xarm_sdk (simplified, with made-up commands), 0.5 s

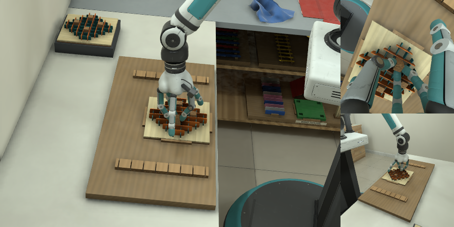R 504 229 74, -15 13 -98, 96 -22 -18, 16, tips 0 -16 147, 95 -31 142, 10 13 148, -9 12 147, -96 -31 141. Camera 292 1443 1068, 15 -77 -63, -97 -25 7
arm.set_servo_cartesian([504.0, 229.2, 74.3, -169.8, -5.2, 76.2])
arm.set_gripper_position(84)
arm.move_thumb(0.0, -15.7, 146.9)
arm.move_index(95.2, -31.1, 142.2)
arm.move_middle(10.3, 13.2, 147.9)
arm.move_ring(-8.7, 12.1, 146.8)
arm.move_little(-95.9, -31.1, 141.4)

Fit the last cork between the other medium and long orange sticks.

arm.set_servo_cartesian([499.9, 230.2, 68.7, -178.4, -4.3, 76.3])
arm.set_gripper_position(2)
arm.move_thumb(0.0, -10.6, 144.6)
arm.move_index(96.1, -31.1, 141.8)
arm.move_middle(7.0, 5.4, 143.9)
arm.move_ring(-7.9, 11.7, 146.5)
arm.move_little(-95.6, -30.9, 141.6)
